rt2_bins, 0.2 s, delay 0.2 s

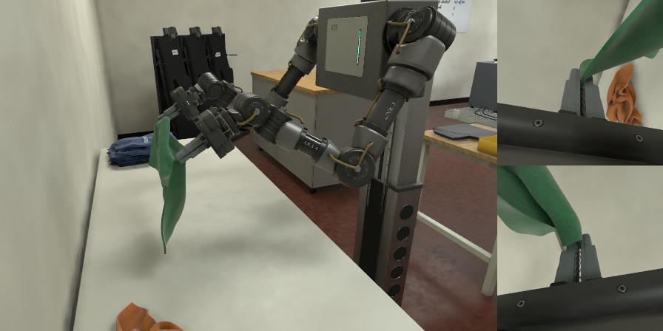R 696 -244 1157, 87 0 -50, 50 0 87, 4. L 695 184 1158, 87 0 -50, -50 -1 -87, 3. Base. Camera 797 997 1446, -30 -88 -36, -94 33 -2

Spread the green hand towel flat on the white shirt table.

0 128 128 128 128 128 128 255 128 128 128 128 128 128 250 128 128 128
